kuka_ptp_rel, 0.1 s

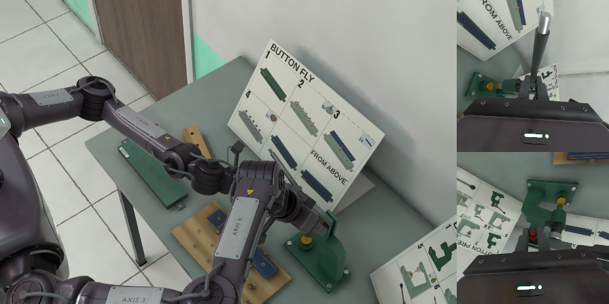R joints 107 38 -107 89 -71 -21 124, 655 -236 207, 55 -20 -81, -16 93 -34, 16. L joints 63 17 -82 88 5 -41 -38, 659 -135 215, 84 -48 -25, 7 -37 93, 11. Torso joints 712. Base. Camera 165 -725 1388, 28 52 -80, 88 -47 0

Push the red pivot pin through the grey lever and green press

R: PTP_REL {A1 -0.08, A2 -0.33, A3 0.04, A4 -0.40, A5 0.03, A6 0.05, A7 -0.06}
R: GRIP(0.4)
L: GRIP(0.4)
